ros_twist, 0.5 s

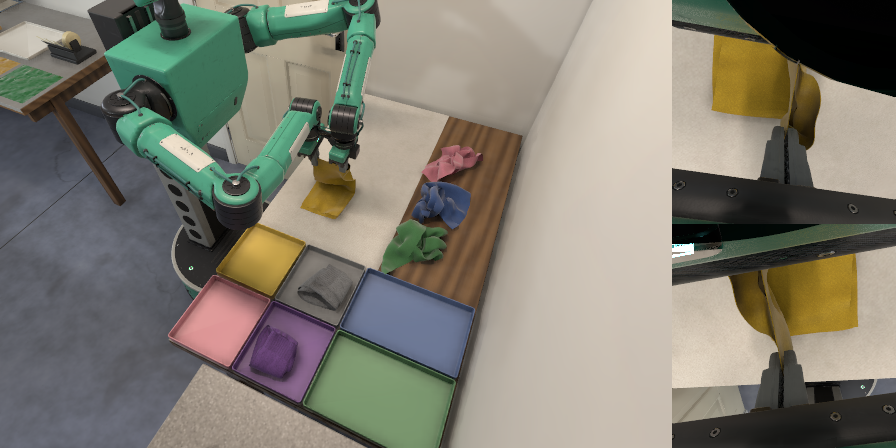R 439 45 134, 4 14 -99, 2 -99 -14, 2. L 536 46 144, -6 14 -99, -1 99 14, 2. Base. Camera 896 -781 1013, -26 56 -79, 91 42 0

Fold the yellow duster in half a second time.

right_twist: {linear: {x: 0.001, y: -0.054, z: -0.028}, angular: {x: 0.17, y: 0.01, z: 0.01}}
right_gripper: {position: 0.002}
left_twist: {linear: {x: 0.004, y: -0.063, z: -0.030}, angular: {x: 0.18, y: 0.00, z: 0.01}}
left_gripper: {position: 0.000}
cmd_vel: {linear: {x: 0.000, y: 0.000}, angular: {z: 0.000}}
